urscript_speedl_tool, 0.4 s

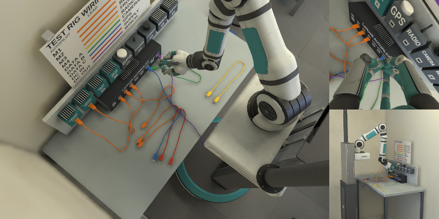R 10 1095 537, -75 63 21, 45 25 86, 7, tips 0 -11 140, 8 -3 139, 2 6 138, -4 16 143, -11 -8 142. Base. Camera 2126, 2 96 29, 100 -2 0

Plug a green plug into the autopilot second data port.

speedl(in_tool([-0.130, -0.024, 0.198, -0.50, 0.22, 0.45]), a=5)
rq_move(255)
set_thumb([0.000, -0.023, 0.018])
set_index([0.030, -0.008, 0.029])
set_middle([0.022, 0.030, 0.035])
set_ring([-0.014, 0.022, 0.026])
set_little([-0.025, -0.006, 0.027])
set_base([0.000, 0.000, 0.000])
